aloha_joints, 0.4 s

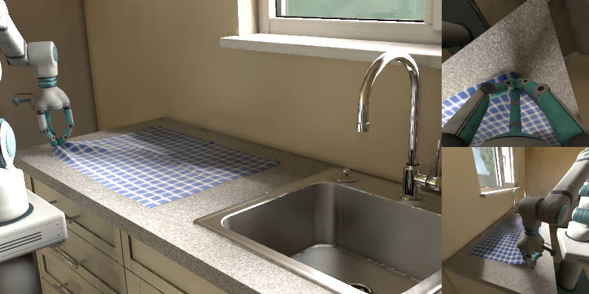R joints -57 2 22 97 0 59 27, 347 381 37, 0 0 -100, 87 50 0, 0, tips 0 -6 179, 5 6 180, -13 7 177. Camera -367 -1386 538, 60 75 -29, 77 -63 -5
[-0.997, 0.035, 0.388, 1.692, 0.001, 1.028, 0.472, 0.00, 0.000, -0.006, 0.179, 0.005, 0.006, 0.180, -0.013, 0.007, 0.177]

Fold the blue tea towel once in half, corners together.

[-0.867, 0.022, 0.377, 1.680, 0.040, 1.022, 0.321, 0.15, 0.000, 0.020, 0.161, -0.029, -0.017, 0.149, 0.017, -0.009, 0.154]
